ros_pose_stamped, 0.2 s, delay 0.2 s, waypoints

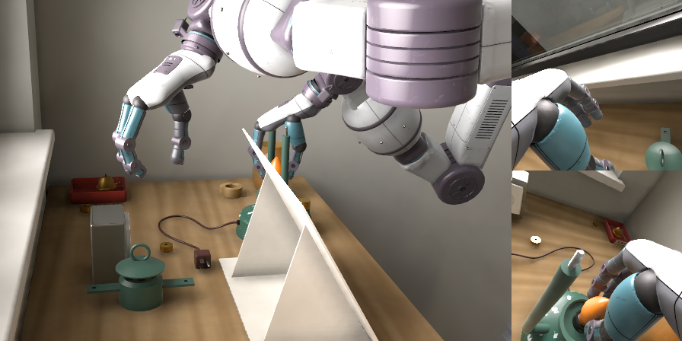R 508 -278 141, 1 1 -100, 90 -45 0, 29, tips 19 32 153, 34 81 154, 9 81 154. L 749 75 274, 0 0 -100, -76 -65 0, 61, tips 21 -17 153, 33 -99 155, 9 -99 154. Base. Camera 724 1145 598, -11 -95 -30, -99 11 3
right_pose: {position: {x: 0.5082, y: -0.2784, z: 0.1412}, orientation: {x: -0.850, y: -0.526, z: -0.006, w: 0.004}}
right_gripper: {position: 0.0286}
right_thumb: {thumb_x: 0.0186, thumb_y: 0.0322, thumb_z: 0.1527}
right_index: {index_x: 0.0341, index_y: 0.0809, index_z: 0.1543}
right_middle: {middle_x: 0.0085, middle_y: 0.0814, middle_z: 0.1542}
left_pose: {position: {x: 0.7491, y: 0.0746, z: 0.2737}, orientation: {x: 0.907, y: -0.420, z: 0.000, w: 0.000}}
left_gripper: {position: 0.0613}
left_thumb: {thumb_x: 0.0211, thumb_y: -0.0171, thumb_z: 0.1530}
left_index: {index_x: 0.0334, index_y: -0.0991, index_z: 0.1545}
left_middle: {middle_x: 0.0093, middle_y: -0.0986, middle_z: 0.1540}
base: {forward: 0.0000, left: 0.0000, turn_left: 0.000}

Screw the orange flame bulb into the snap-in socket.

right_pose: {position: {x: 0.5088, y: -0.2779, z: 0.1357}, orientation: {x: -0.906, y: -0.423, z: -0.001, w: -0.001}}
right_gripper: {position: 0.0142}
right_thumb: {thumb_x: 0.0267, thumb_y: 0.0602, thumb_z: 0.1447}
right_index: {index_x: 0.0319, index_y: 0.0676, index_z: 0.1504}
right_middle: {middle_x: 0.0081, middle_y: 0.0687, middle_z: 0.1494}
left_pose: {position: {x: 0.7488, y: 0.0749, z: 0.2724}, orientation: {x: 0.907, y: -0.420, z: 0.000, w: 0.001}}
left_gripper: {position: 0.0617}
left_thumb: {thumb_x: 0.0212, thumb_y: -0.0170, thumb_z: 0.1530}
left_index: {index_x: 0.0333, index_y: -0.0990, index_z: 0.1544}
left_middle: {middle_x: 0.0093, middle_y: -0.0986, middle_z: 0.1539}
base: {forward: 0.0001, left: 0.0004, turn_left: 0.000}
